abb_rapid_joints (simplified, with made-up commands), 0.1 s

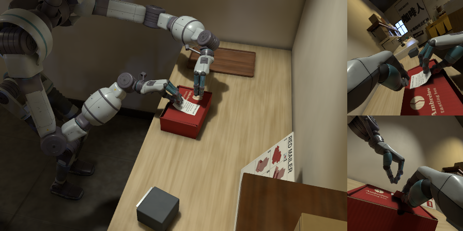R joints 38 14 -34 124 -51 -61 62, 719 -66 909, 80 -7 -59, 56 -24 79, 0, tips 22 51 152, 29 66 154, 5 69 152. L joints 95 33 -63 83 113 -55 -53, 806 -27 945, 3 -41 -91, -9 91 -41, 0, tips 21 -53 152, 30 -64 154, 7 -61 153. Torso joints 402. Base. Camera 969 -1324 1979, -15 72 -67, 97 23 2
T_ROB_R: MoveAbsJ [38.4,13.6,-34.1,123.8,-51.0,-60.7,61.8], v10, fine, tool0;
T_ROB_R: g_MoveTo 0.0;
T_ROB_R: Set_thumb [21.8,50.5,151.9];
T_ROB_R: Set_index [29.4,66.1,153.8];
T_ROB_R: Set_middle [5.5,69.0,152.1];
T_ROB_L: MoveAbsJ [95.3,33.0,-63.4,82.7,113.1,-55.2,-52.7], v10, fine, tool0;
T_ROB_L: g_MoveTo 0.0;
T_ROB_L: Set_thumb [20.7,-52.5,152.0];
T_ROB_L: Set_index [30.0,-63.8,154.4];
T_ROB_L: Set_middle [6.6,-60.9,153.2];
Set_torso [401.9];
Set_base [0.0,0.0,0.0];

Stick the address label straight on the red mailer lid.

T_ROB_R: MoveAbsJ [38.2,13.7,-34.2,123.6,-51.2,-60.6,62.1], v30, fine, tool0;
T_ROB_R: g_MoveTo 0.4;
T_ROB_R: Set_thumb [22.0,57.6,149.7];
T_ROB_R: Set_index [29.6,60.3,151.2];
T_ROB_R: Set_middle [5.8,65.9,150.6];
T_ROB_L: MoveAbsJ [94.2,30.9,-63.8,81.3,113.4,-54.7,-54.8], v200, fine, tool0;
T_ROB_L: Set_thumb [24.0,-73.1,143.6];
T_ROB_L: Set_index [28.9,-47.9,147.4];
T_ROB_L: Set_middle [6.9,-55.9,150.8];
Set_base [0.1,0.0,0.0];
